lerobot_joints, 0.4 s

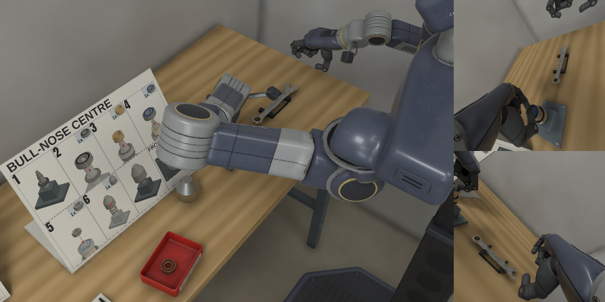R joints 90 56 -93 134 34 -66 29, 428 -239 152, 27 -2 -96, 95 18 27, 28, tips 16 17 107, 16 77 107, 6 43 74, -10 40 66, -21 39 60. L joints 35 105 -114 105 75 -31 37, 478 54 116, 0 1 -100, -72 69 1, 5, tips 19 -33 107, 18 -60 109, 6 -46 63, -10 -42 56, -22 -42 51. Torso joints 636. Base. Camera -100 815 1077, 41 -53 -75, -79 -61 0
{"right_j1.pos": 90.2, "right_j2.pos": 55.7, "right_j3.pos": -93.5, "right_j4.pos": 133.7, "right_j5.pos": 33.6, "right_j6.pos": -65.6, "right_j7.pos": 28.9, "right_grip.pos": 29, "right_thumb_x.pos": 16.1, "right_thumb_y.pos": 17.0, "right_thumb_z.pos": 106.7, "right_index_x.pos": 16.1, "right_index_y.pos": 77.0, "right_index_z.pos": 107.3, "right_middle_x.pos": 6.2, "right_middle_y.pos": 43.4, "right_middle_z.pos": 74.2, "right_ring_x.pos": -10.0, "right_ring_y.pos": 40.1, "right_ring_z.pos": 66.1, "right_little_x.pos": -21.5, "right_little_y.pos": 39.5, "right_little_z.pos": 59.7, "left_j1.pos": 35.3, "left_j2.pos": 105.0, "left_j3.pos": -114.0, "left_j4.pos": 104.9, "left_j5.pos": 75.4, "left_j6.pos": -30.8, "left_j7.pos": 37.5, "left_grip.pos": 5, "left_thumb_x.pos": 19.4, "left_thumb_y.pos": -33.0, "left_thumb_z.pos": 107.0, "left_index_x.pos": 17.9, "left_index_y.pos": -60.0, "left_index_z.pos": 109.0, "left_middle_x.pos": 6.2, "left_middle_y.pos": -45.5, "left_middle_z.pos": 62.5, "left_ring_x.pos": -10.5, "left_ring_y.pos": -42.1, "left_ring_z.pos": 56.3, "left_little_x.pos": -21.9, "left_little_y.pos": -42.1, "left_little_z.pos": 50.8, "t1.pos": 635.6, "forward.pos": 0.0, "left.pos": 0.0, "turn_left.pos": 0.0}

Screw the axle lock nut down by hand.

{"right_j1.pos": 89.6, "right_j2.pos": 56.3, "right_j3.pos": -92.1, "right_j4.pos": 133.9, "right_j5.pos": 34.6, "right_j6.pos": -66.4, "right_j7.pos": 29.1, "right_grip.pos": 29, "right_thumb_x.pos": 16.1, "right_thumb_y.pos": 17.0, "right_thumb_z.pos": 106.7, "right_index_x.pos": 16.1, "right_index_y.pos": 77.1, "right_index_z.pos": 107.3, "right_middle_x.pos": 6.2, "right_middle_y.pos": 43.4, "right_middle_z.pos": 74.3, "right_ring_x.pos": -10.0, "right_ring_y.pos": 40.1, "right_ring_z.pos": 66.0, "right_little_x.pos": -21.2, "right_little_y.pos": 39.3, "right_little_z.pos": 59.2, "left_j1.pos": 39.6, "left_j2.pos": 92.0, "left_j3.pos": -101.7, "left_j4.pos": 95.3, "left_j5.pos": 103.5, "left_j6.pos": -42.8, "left_j7.pos": -21.0, "left_grip.pos": 0, "left_thumb_x.pos": 19.7, "left_thumb_y.pos": -55.8, "left_thumb_z.pos": 91.8, "left_index_x.pos": 24.0, "left_index_y.pos": -35.9, "left_index_z.pos": 91.4, "left_middle_x.pos": 6.2, "left_middle_y.pos": -45.6, "left_middle_z.pos": 62.6, "left_ring_x.pos": -10.7, "left_ring_y.pos": -42.3, "left_ring_z.pos": 56.2, "left_little_x.pos": -21.2, "left_little_y.pos": -41.3, "left_little_z.pos": 51.2, "t1.pos": 631.0, "forward.pos": -0.1, "left.pos": 0.1, "turn_left.pos": 0.0}
